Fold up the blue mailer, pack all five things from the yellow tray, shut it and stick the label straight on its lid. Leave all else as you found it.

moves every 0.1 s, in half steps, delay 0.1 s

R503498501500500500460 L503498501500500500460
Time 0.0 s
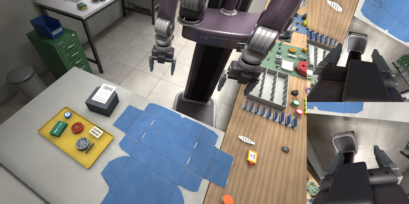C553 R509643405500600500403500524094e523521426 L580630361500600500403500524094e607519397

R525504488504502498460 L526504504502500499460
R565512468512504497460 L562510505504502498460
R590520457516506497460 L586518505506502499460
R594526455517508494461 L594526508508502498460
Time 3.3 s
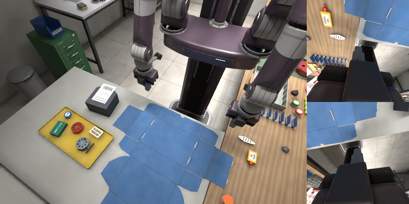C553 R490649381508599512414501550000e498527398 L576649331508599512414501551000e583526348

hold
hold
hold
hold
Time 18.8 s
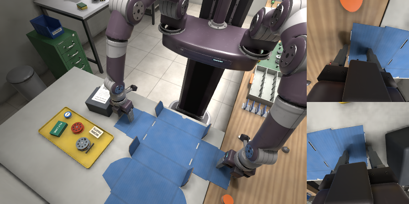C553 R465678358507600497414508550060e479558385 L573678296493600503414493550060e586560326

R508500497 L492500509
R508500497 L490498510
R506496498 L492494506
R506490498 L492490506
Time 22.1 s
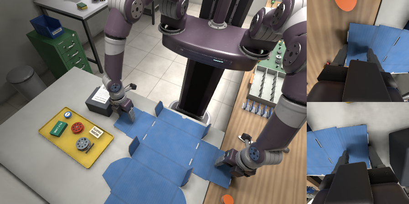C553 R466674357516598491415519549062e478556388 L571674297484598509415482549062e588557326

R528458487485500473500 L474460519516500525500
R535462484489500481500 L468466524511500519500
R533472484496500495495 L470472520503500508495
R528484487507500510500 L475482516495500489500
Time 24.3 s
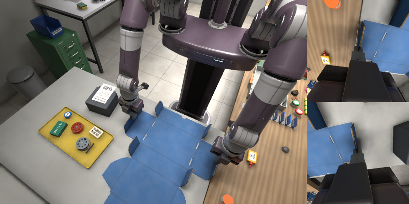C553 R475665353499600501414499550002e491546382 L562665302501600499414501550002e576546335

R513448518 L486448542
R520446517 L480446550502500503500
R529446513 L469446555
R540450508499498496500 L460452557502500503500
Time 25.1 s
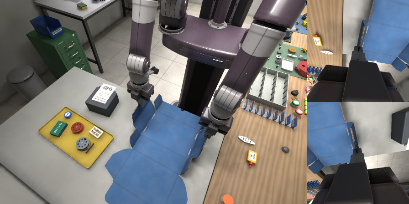C553 R487647356499600501413499549002e500531389 L550647321502600499413503549002e571530350

R532498489 L470500527
R515502497499500498531 L489502513502500503531
hold
hold
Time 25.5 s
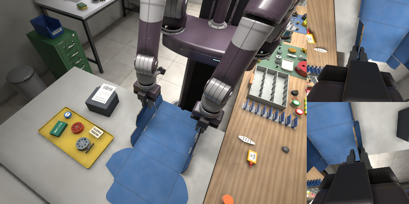C553 R492647354499600501412499548032e504530389 L545646326501600500412501548026e567529354

hold
R500490503 L501492502
R494462505 L508462497
R489436508 L512436493
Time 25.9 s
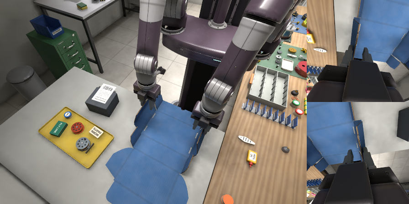C553 R492644354500600500413500548033e504528391 L545643325500600500413500548033e569527354

R493450508 L510450497
R498480504e502492509 L506480501e503484498
R498498501502500499500e498502497 Le495496494
R499500498
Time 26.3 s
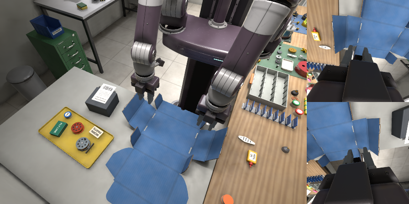C553 R491637355500600500412500548033e504524394 L546637325500600500413500549033e571522356

hold
L502496503
hold
R502498503 L502496503
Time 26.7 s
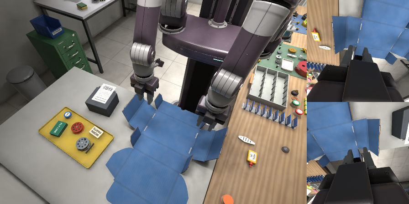C553 R491637355500600500413500548033e504524394 L546637325500600500413500549033e571522356

R502498503 L501496502
hold
hold
hold
R509508498500484500540 L501506519496516498540
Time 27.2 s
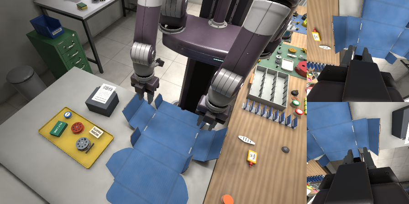C553 R491637355500600500413500548033e504524394 L547637325500600500413500548033e571522356

R515520494500468500540 L500512537492532499540
R521524492500462500540 L499516546490538497540
R522524493500462500522 L499516546490538497515
R521524492498462501500 L499516546490538497500
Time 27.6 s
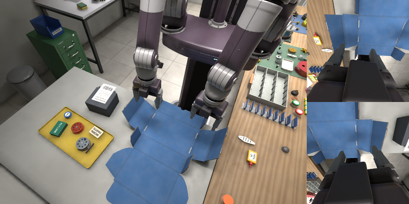C553 R494641354500600501404500528094e506527390 L546640332501600494425505566084e569522361

R521524492498462501500 L498516544490538497500
R521524492500462500500 L496518545490538497500
R520526493499462498500 L497518547490536497500
R517526493499462498500 L500516547492536499500
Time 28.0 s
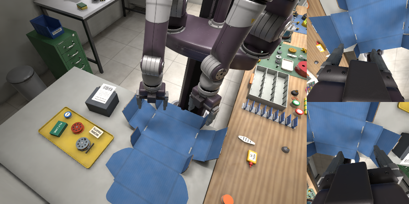C553 R498647352500600501400500503094e507530387 L545643340501599487445511582084e566523366

R517528493500462500500 L499516546492538499500
R517530493500464500500 L499518546490538497500
R515530494498464501500 L499520546490538497500
R515530497498462501500 L499522543490538497500
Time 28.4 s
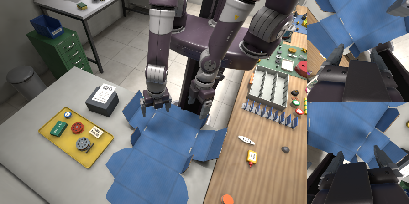C553 R502654350500600501404500472094e509536382 L544648350498598479473520594084e569528377

R512530496499462498500 L498526541490536497500
R510532497499462498500 L497532537492536499500
R509532496500464500500 L496536532492538499500
R509532496498464501500 L496540525490538497500e503542520
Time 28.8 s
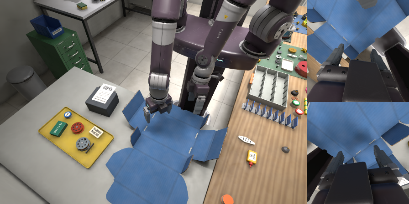C553 R504661349500600501416500445094e510542379 L544654359493596473500527596084e572536385

R508532497498462501500 L495542521490538497500
R504532499500462500500 L493542515492538499500
R503532500500462500500e498514491 L490542510492538499500e492542506
R503534500500462500500e496526481 L492546506490536497500e469540498
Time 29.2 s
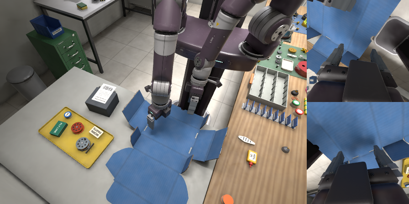C553 R505668348500600501435501424094e510549376 L542664362487594469528533590084e571545387

R500532500500466500500e497514485 L492548506492534499500e468542496
R500530500497480500500 L493548500496522501500
R501528502e498514494 L496542495498508501500e479540488
R502520503500498500500e497512492 L494528485e475526483
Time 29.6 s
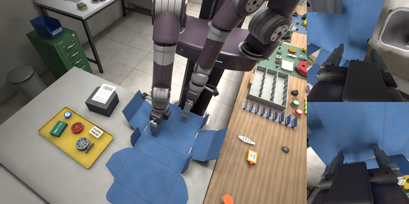C553 R505676348500600500451500413094e510554373 L540674362482593468546537581084e565554386

R502514503500500500500 L487514479e477514479
R502512503 L489502481e485504483
R502512503 L495494489e492496489
R502514503 L497486492e495488494
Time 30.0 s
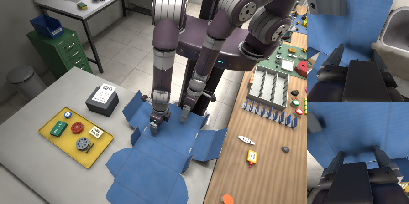C553 R506678348500600500452500412094e510555372 L538677359482593468545537581085e562555382

Re502516506 L495478494e494478495
L495470494500500500500
L494468492502500499500
L495466489508500497500
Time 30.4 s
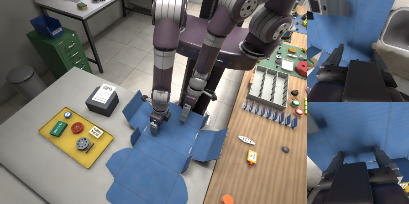C553 R506678348500600500452500413094e510556373 L538673358483593468546536581085e561550381

L492466486514500495500
L489468481518500491500
L487474479519500489500
L482480476519500489500
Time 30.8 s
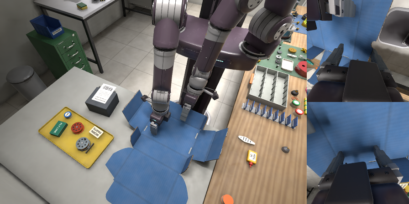C553 R506678348500600500451500413094e510556373 L537666356488597479548524585085e557542373

L481486474516498491500
L486492481509498496500
L492498489
hold
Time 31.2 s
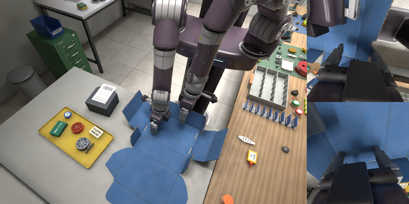C553 R506678348500600500451500413094e510556373 L536664353495599490549511587085e550539365

hold
hold
hold
hold
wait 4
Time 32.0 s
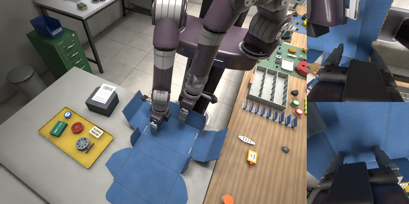C553 R506678348500600500451500413094e510556373 L536664353495599490549511587085e550539365

L490498490500500500491e503498498
L488496484508500497500
L486500481511500495471
L492506486509500496500e520516497
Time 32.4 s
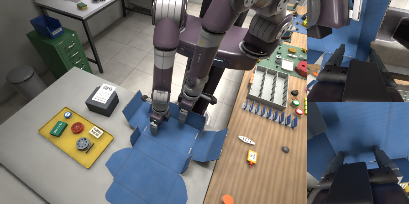C553 R506678348500600500451500413093e510556373 L535664351497600495549505587055e546538360

L494506492506500495471e530518510
L495500496508500497500e534516512
L496500501508500494473e532512516
L500498507e530510520
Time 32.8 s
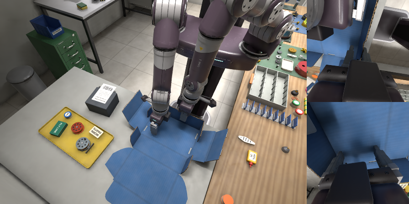C553 R506678348500600500451500413093e510556373 L535665352497600497549504587003e546539359

L499498506e531510522
L499498506e531510522
Le531510522
Le530510520
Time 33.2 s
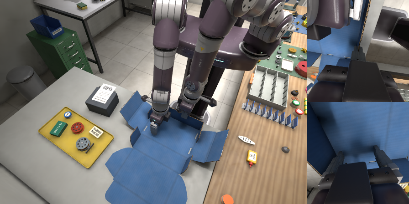C553 R506678348500600500451500413093e510556373 L535665352497600497549504587002e546539360

Le530510520
Le530510520
Le530510520
Le530510520
Le530510520
Le527508517
Le527508517
R502510506 L499502506e529512519
R501498504 L499510506
R496474505 L499514506e523524515
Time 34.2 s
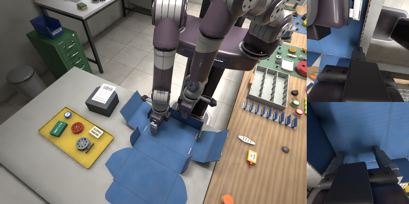C553 R506678348500600501452501413094e510556373 L535665352498600498549503587002e545539359

R484440499 L499516506e529526519
R475418496498500501500e490436534 Le535528524
R470408493497500502500 Le535528524
R461420484 Le535528524
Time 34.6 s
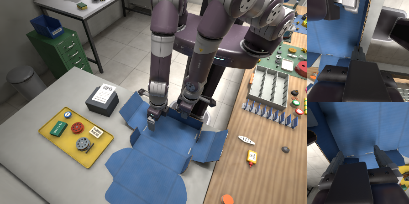C553 R501663347499600498452498413094e508543378 L535665352498600498549502587002e545539359

R447446465 Le535526524
R434468447498500501500 Le535526524
R427484442 Le535526524
R431502444 Le535526524
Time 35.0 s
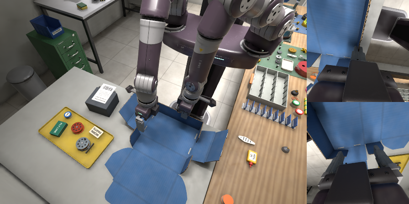C553 R488655337499600498452498412094e501542379 L535665352498600498549502587002e545539359

R442528451497500502500 Le535526524
R457554462 Le535526524
R476576478497500502500 Le535528524
R493574498497500502500 Le535528524
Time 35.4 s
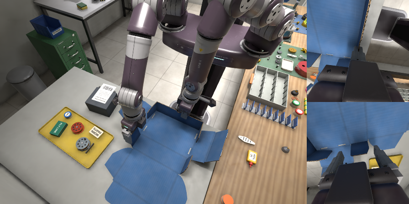C553 R479665329498600497452497412094e496555373 L535665352498600499549502587002e545539359

R509542518 Le535528524
R517510530497500502500 Le535528524
R517498530495500504500 Le535528524
R515496527497500502500 Le535528524
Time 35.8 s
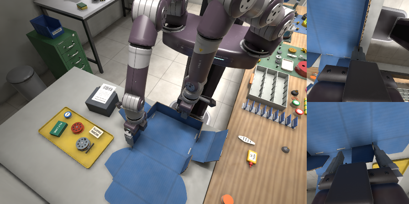C553 R481670333496600494452493413094e496556374 L535665352498600499550502586003e545539359

R512490523498500501500 Le535528524
R512486523498500501500 Le537528523
R513484525497500502500 Le535528524
R516484528497502502500 Le537528523
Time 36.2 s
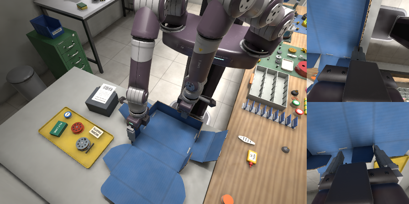C553 R482667336494599489452488413094e498551376 L535665353498600499551502586003e544539359

R518482531498502501500 Le537528523
R520484537 Le535528524
R524484542508500497500 Le535528524
R525486544512500493500 Le535528524
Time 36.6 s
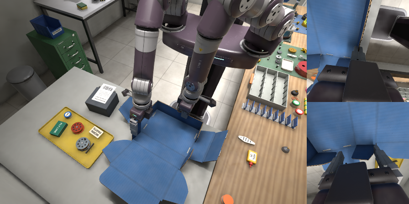C553 R485663340492599486452484414094e500546379 L535665353498600499552502586003e545539359

R523488545516500491500 Le535528524
R523494545517500490490 Le535528524
R523498545517500490500 Le535526524
R523504545517500490486 Le535526524
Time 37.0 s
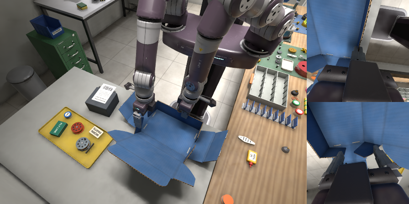C553 R489659348497600495452494412085e501540382 L535665353498600499552502586003e544539359

R521512542 Le535526524
R516516533 Le535526524
R513520521 Le535526524
R512520509 Le535526524
